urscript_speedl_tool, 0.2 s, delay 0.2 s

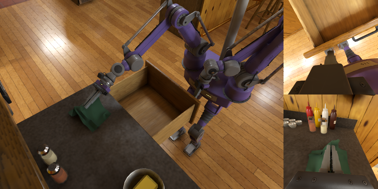R -267 803 598, -62 34 -71, -75 0 66, 3. L 340 968 792, -16 98 -6, -33 0 94, 0. Camera 1149, 1 77 64, 100 -1 0

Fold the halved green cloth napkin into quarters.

speedl(in_tool([0.046, 0.219, -0.031, 0.00, 0.00, 0.00]), a=5) # right
rq_move(238) # right
speedl(in_tool([0.000, 0.000, 0.000, 0.00, 0.00, 0.00]), a=5) # left
rq_move(255) # left
